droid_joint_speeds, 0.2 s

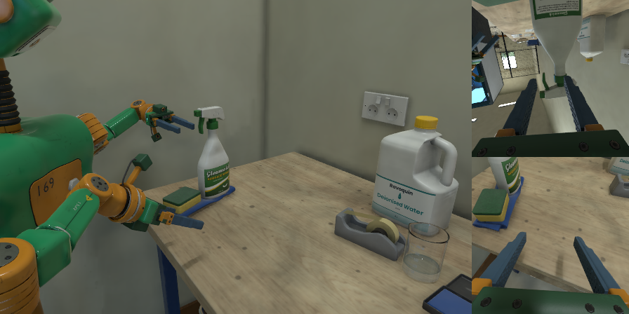R joints 83 27 -92 133 38 -54 -122, 328 106 96, 38 72 -58, 89 -46 1, 78. L joints 126 136 -87 80 143 -95 -69, 222 418 207, 86 -50 -11, 50 87 0, 44. Torso joints 796. Camera 572 -469 462, -20 92 -35, 98 21 -2

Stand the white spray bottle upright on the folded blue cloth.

done
